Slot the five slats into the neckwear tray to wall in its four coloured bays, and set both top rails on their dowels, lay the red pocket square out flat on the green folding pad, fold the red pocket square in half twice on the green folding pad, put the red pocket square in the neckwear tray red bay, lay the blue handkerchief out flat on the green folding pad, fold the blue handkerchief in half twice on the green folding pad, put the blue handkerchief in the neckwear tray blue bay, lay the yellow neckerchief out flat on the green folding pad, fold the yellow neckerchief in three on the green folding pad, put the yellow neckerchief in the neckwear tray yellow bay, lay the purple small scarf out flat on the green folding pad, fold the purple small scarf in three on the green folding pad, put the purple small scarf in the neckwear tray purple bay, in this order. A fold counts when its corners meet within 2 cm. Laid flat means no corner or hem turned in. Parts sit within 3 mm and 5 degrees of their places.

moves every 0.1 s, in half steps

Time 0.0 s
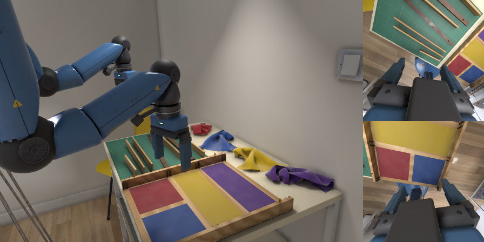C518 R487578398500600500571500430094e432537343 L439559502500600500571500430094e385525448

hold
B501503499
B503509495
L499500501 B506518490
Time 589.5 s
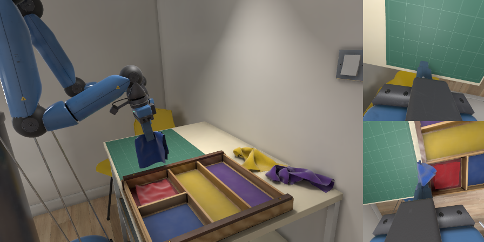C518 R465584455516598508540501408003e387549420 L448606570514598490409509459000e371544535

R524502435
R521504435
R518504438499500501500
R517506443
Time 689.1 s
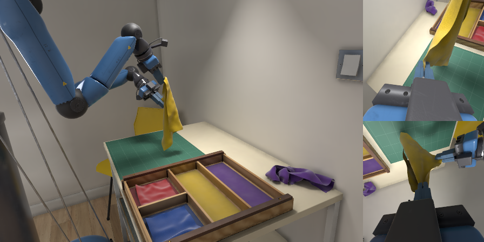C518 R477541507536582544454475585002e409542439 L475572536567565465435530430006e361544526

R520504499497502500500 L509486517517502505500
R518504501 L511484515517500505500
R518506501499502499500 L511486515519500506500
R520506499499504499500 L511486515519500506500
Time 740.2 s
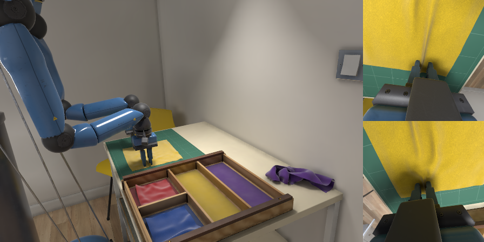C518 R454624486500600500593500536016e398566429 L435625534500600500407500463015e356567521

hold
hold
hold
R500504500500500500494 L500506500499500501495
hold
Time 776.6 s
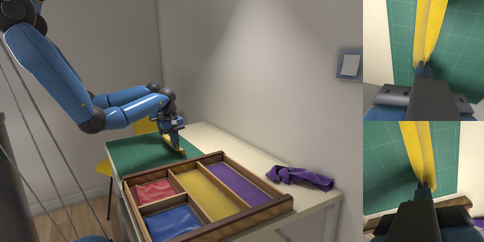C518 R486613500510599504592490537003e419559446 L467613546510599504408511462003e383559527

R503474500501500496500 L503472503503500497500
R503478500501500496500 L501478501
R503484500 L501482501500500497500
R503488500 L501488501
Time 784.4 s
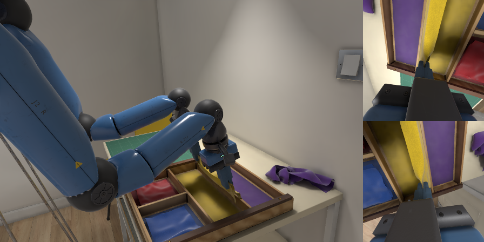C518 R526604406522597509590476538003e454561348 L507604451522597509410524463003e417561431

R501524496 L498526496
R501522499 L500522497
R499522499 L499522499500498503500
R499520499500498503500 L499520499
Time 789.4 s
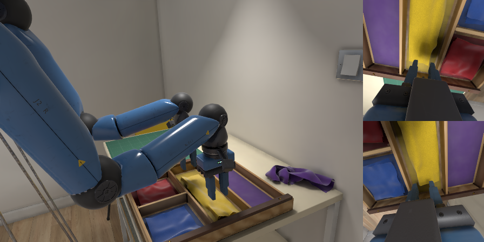C518 R518607401504600502592496540030e456560349 L498607447505600501409505459030e418561431

R510460504 L507458507501500499500
R506470503 L506468505
R504478501 L504478504
R503488500501500499500 L503488503
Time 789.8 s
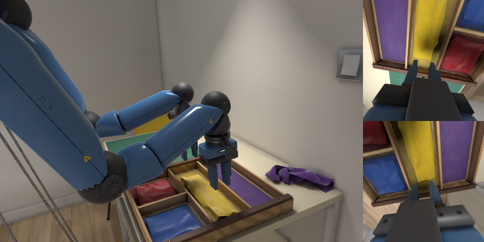C518 R520600402504600502592496540030e458559351 L500600448505600502409506459030e421560432

hold
hold
hold
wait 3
R501510501499500501496 L500510500500500500496
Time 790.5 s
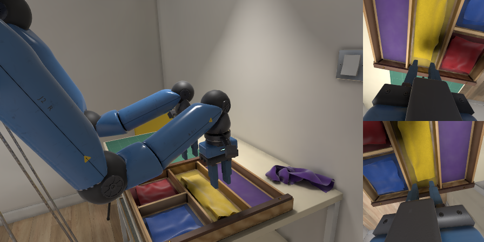C518 R520599402505600502592495540030e458559351 L500599448505600502409506459030e421560432

R503522503 L501522501500500503500
R507534504499500501500 L504534501499500504500
R509544505497498503500 L506544503497502503506
R509548505499498504500 L506550503497502503500
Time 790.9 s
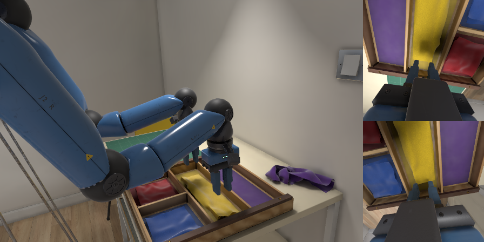C518 R522607403503600501591497540026e459558352 L501607449503600501408503460026e422559433

R509548505499500504500 L504550501499500504500
R507542504 L504542501
R506534503 L503534500499500501500
R501526501500500500500 L501526499
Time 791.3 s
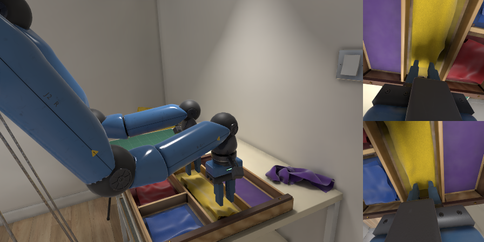C518 R523615404500600500591500540026e461557353 L502616449500600500408500460026e424558433

R500520500 L500522500
R500516500 L500518500
R499514499 L500514500
R500512500 L499510499
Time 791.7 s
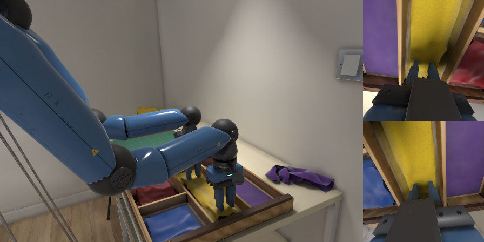C518 R523620404500600500591500541026e461557353 L502621449500600500408500460026e424558433

R500508500 L499506499
R500504500 L499504499
hold
L500500500
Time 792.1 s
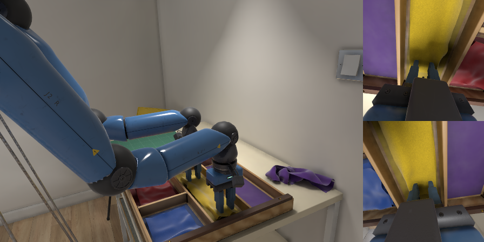C518 R523622404500600500591500540026e461557353 L502622449500600500408500460026e424558433

hold
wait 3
R500502500 L500502500
hold
R500502500 L500502500
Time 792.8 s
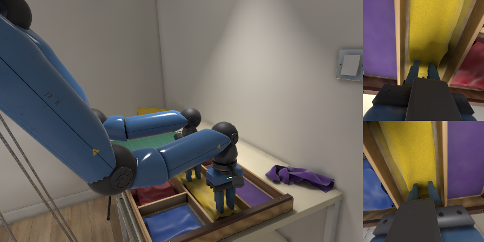C518 R523622404500600500591500540026e462557354 L502622449500600500408500460026e424558433

R499502499 L500502500
R499504499 L499502499
L499502499
R500502500 L500504500
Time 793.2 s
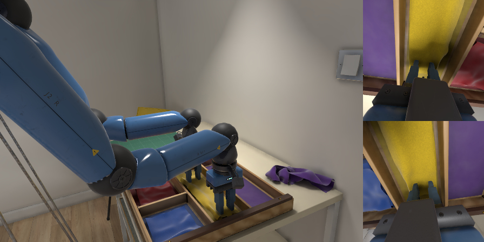C518 R523623404500600500591500540026e461557353 L502623449500600500408500460026e424558433

R501502501 L503504503
R506502503 L506502503
R507502504 L506502503
R507502504 L506502503
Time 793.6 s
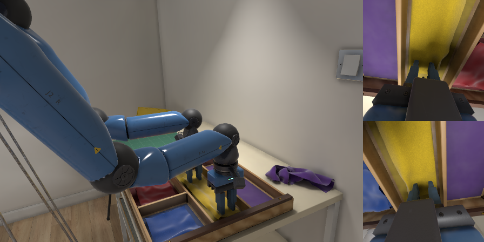C518 R524623404500600500591500540026e462556354 L503623449500600500408500460026e425558433

R506504503 L507502504
R506504503 L507502504
R504502501
hold
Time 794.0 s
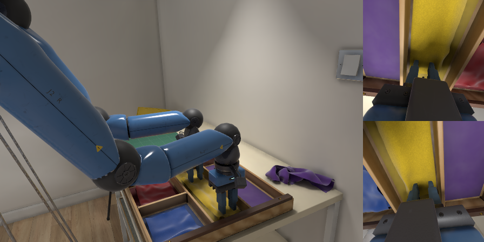C518 R525623405500600500591500540026e463555355 L504623450500600500408500460026e426557434

hold
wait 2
R499502499 L499502499
R494504497 L497502497
R493504496 L494502497
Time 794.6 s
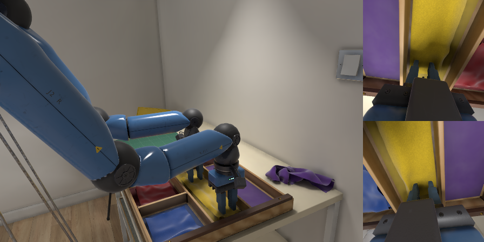C518 R525623404501600500591500540026e463556355 L504623450500600500408500460026e426557434

R488502495 L491502498
R487504494 L490502496
R487504494 L491502495
R487502494 L491504495
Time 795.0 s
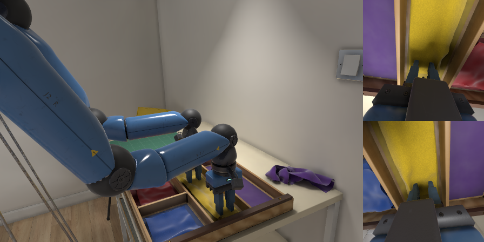C518 R523623403501600500591499541026e461557353 L502623449500600500408500460026e424558433

R487502494 L490504496
R488504495 L490502496
R490504496 L490502496
R490502496 L493504496
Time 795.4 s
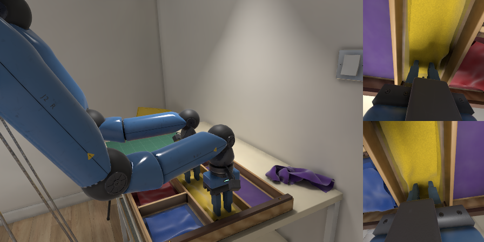C518 R521623402501600500591499541026e459558352 L501623448500600500408500460026e422559433

hold
R496504499 L496502499
hold
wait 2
R497498500 L497498500
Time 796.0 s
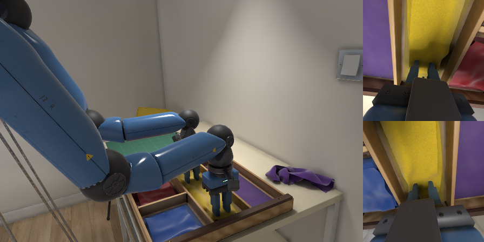C518 R520623402501600500591500541026e459558352 L500623448500600500408500460026e422559433

R499492499 L499492499
R501486501 L501486501
R506480503500500503505 L506482503499500501505
R512484505499500504500 L512484505
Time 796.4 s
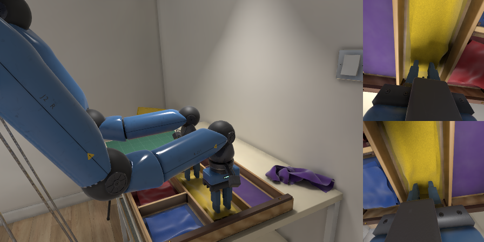C518 R521620403499600500591501541026e459558352 L501620448500600499408499460026e423559433

R516492506499500504500 L516490506499498504500
R520496508499502504500 L519496509497498506500
R519500506499502504500 L519500509
R512502505 L512504505499500501500
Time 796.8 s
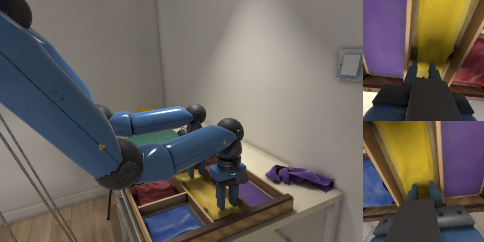C518 R525620404496600499592504540031e464555355 L505620450497600498409496459031e428556435

R503504503499500501500 L503504503
hold
R500500500 L499500499
hold
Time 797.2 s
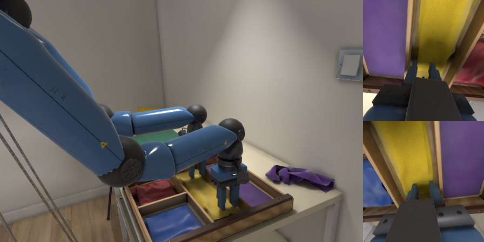C518 R525620404495600498592505540031e466554356 L505620450497600498409496459031e429555435

hold
hold
hold
hold
R500500500500500500497 L500500500500500500496
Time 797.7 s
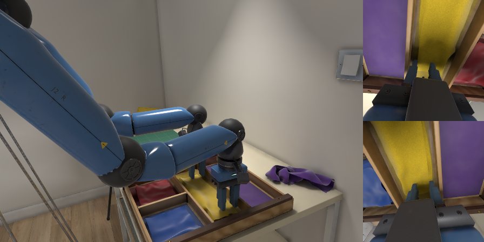C518 R525620404495600498592505540031e466554356 L505621450496600498409496459031e429555435

R500504500501500499507 L501504501
R501506501 L503506500501500499500
R501508501500498497500 L504506498501500499506
R501506501500498497500 L503506500
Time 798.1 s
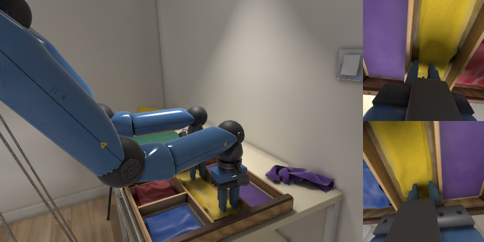C518 R526622405497600499592503540028e465554356 L506622450497600498409497459027e430555435

R500504503 L501504501501502499500
R501502501501500499500
R500500500 L500500500500500500500
hold
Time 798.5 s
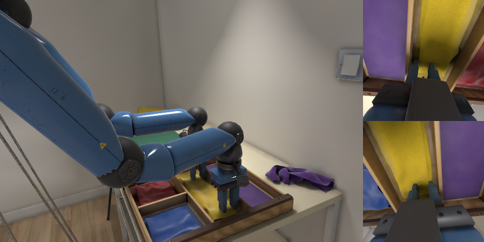C518 R526623405498600499591502540028e465554356 L506622451497600499408497460027e430555435

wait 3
R500500500
R500502500 L500502500
R500504500 L500504500
R500506500 L500506500
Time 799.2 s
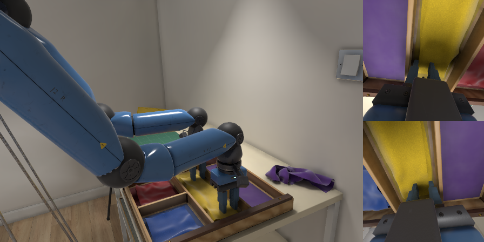C518 R526623405498600499591502540028e465554356 L506623451497600499408497460027e430555435

R500506500 L500506500
R500504500 L499504499
R499506499 L499504499
L500506500
hold
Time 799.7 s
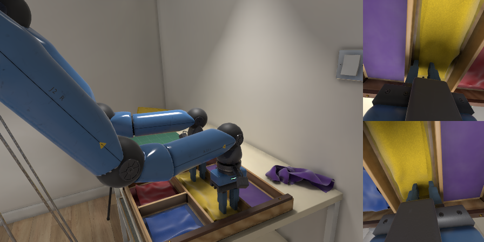C518 R526624405498600499591502540028e465554356 L506624451497600499408497460027e430554435

hold
R500506500500500500495 L500506500500500500496
R501506501
R501506501499500501490 L503506500500500500490
R504506501 L506506503
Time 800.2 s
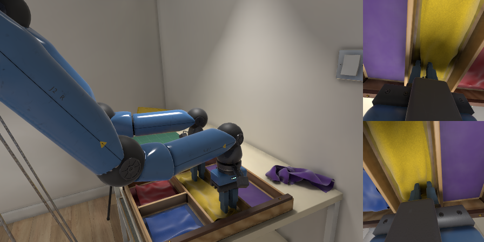C518 R526624405498600499591502540018e466554356 L506624451497600499408497460018e431554435

R504506501500500500497 L506506503500500500497
R506506503 L506506503
R506506503500500500495 L506504503500500500495
R506506503 L507506504
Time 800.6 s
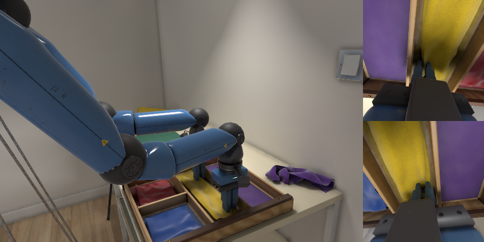C518 R527624405498600499591502540012e466553357 L507624451497600499408497460011e432554435

R504506501501500501497 L507506504499500499497
R506506503
R506506503500500500495 L506506503
R507506501 L507506504
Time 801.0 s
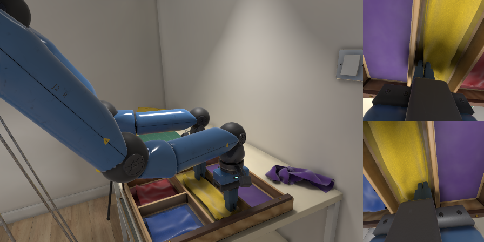C518 R528623406498600499591502540002e467553357 L508624451497600498409497460007e433553436

R504506501 L507504504
R504506501 L504504504500500500495
L503506503
hold
hold
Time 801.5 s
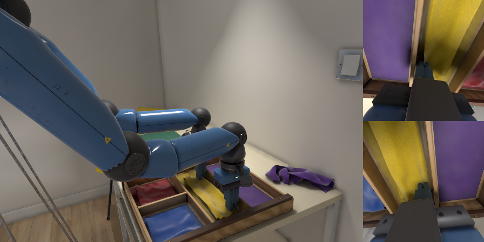C518 R528623406498600499591502541002e468552358 L509624452497600498408497460004e434552436

hold
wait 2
R500500500 L500502500501500499500
R499496499500500497500 L497498500503500497500
R497490497501500496500 L494492497503500497500
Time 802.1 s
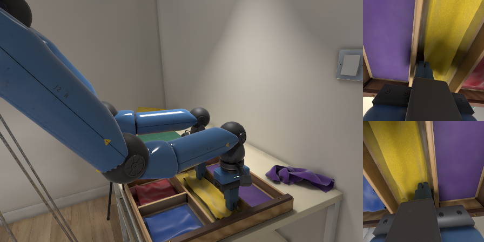C518 R528623406499600500591501541002e467553357 L509623452499600500408499460004e432553435

R494482497501500496500 L491486498501500496500
R494476497501502496500 L491482498503500494500
R493476496503502494500 L491480498503500494500
R491478495503500494500 L493480496503500494500
